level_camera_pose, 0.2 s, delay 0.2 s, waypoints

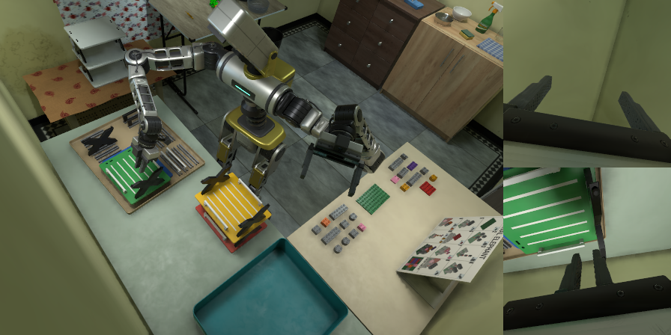R -316 1085 733, -29 91 -29, 70 0 -71, 20. L 261 616 412, -34 17 -92, 94 0 -35, 110. Base. Camera 1268, 10 81 58, 99 -12 0
R421771433471591471570500429020 L565654353466517408594500465110 B500500500

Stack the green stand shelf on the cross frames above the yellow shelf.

R405773451479595479570500429020 L565654353465519408594500465110
